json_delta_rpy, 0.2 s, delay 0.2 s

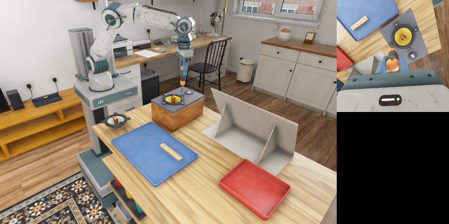R 589 253 328, 0 -1 -100, -92 40 0, 31. Base. Camera 1314 -454 718, -65 54 -53, 64 77 0

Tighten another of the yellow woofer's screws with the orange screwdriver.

{"arm": {"position": {"x": 0.8, "y": 0.7, "z": -0.3}, "rotation": {"roll": -0.2, "pitch": 0.2, "yaw": 20.4}, "grip": 0.20}}
